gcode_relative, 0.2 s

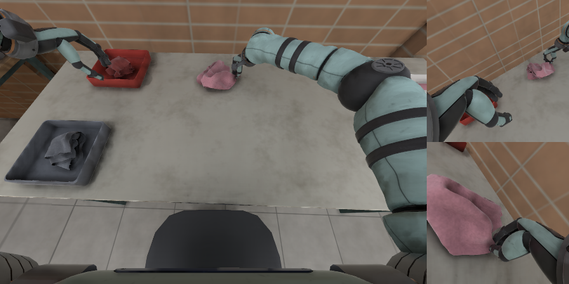R 736 -99 27, 3 0 -100, 96 29 3, 0, tips 14 36 102, 19 47 104, 4 46 104. L 514 274 221, 8 -34 -94, -100 0 -8, 35, tips 12 -15 104, 18 -63 105, 3 -64 105. Base. Head 0 49. Camera 192 1 450, 46 0 -89, 0 -100 0

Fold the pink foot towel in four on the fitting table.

T1 G91 G1 X-1.1 Y2.8 Z13.5 A0.5 B-0.9 C-0.5 S0.0
T2 G91 G1 X0.0 Y0.0 Z0.0 A0.0 B0.0 C0.0 S35.2
